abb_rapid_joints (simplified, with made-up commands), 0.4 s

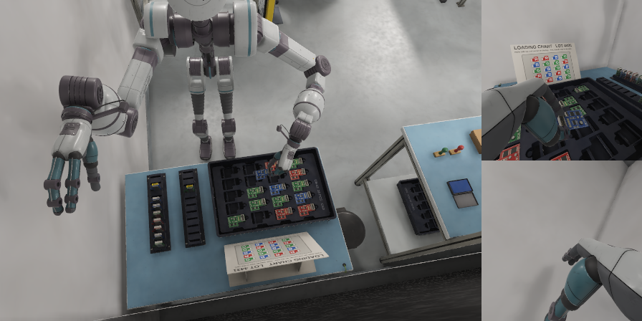R joints 106 13 -13 77 13 -71 10, 930 -234 904, 81 0 -58, 58 -1 81, 119, tips 21 -14 152, 30 130 154, 6 130 154. L joints 11 53 0 121 61 -50 32, 585 303 128, 9 -53 -85, -100 -1 -10, 13, tips 21 -34 153, 23 -79 155, 9 -55 79. Torso joints 509. Base. Camera 1155 101 1582, -40 3 -92, 5 100 2
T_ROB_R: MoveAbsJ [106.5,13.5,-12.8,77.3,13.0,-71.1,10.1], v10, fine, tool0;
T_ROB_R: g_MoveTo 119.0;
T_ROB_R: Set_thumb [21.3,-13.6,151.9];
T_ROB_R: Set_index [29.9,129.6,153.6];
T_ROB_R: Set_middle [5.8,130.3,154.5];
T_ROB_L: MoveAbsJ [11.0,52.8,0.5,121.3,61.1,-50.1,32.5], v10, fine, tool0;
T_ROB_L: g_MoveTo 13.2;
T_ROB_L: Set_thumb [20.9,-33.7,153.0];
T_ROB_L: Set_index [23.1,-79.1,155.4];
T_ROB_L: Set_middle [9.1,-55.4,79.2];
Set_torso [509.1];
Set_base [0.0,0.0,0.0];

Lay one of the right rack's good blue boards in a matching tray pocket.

T_ROB_R: MoveAbsJ [106.5,13.5,-12.8,77.2,13.0,-71.1,10.1], v10, fine, tool0;
T_ROB_R: Set_thumb [21.2,-13.5,151.9];
T_ROB_R: Set_index [30.0,129.5,153.6];
T_ROB_R: Set_middle [5.7,130.2,154.5];
T_ROB_L: MoveAbsJ [3.9,54.2,7.6,115.0,70.8,-47.2,29.6], v200, fine, tool0;
T_ROB_L: g_MoveTo 0.2;
T_ROB_L: Set_thumb [23.7,-53.6,148.0];
T_ROB_L: Set_index [26.3,-58.7,149.2];
T_ROB_L: Set_middle [9.1,-55.4,79.1];
Set_base [0.0,-0.1,0.0];
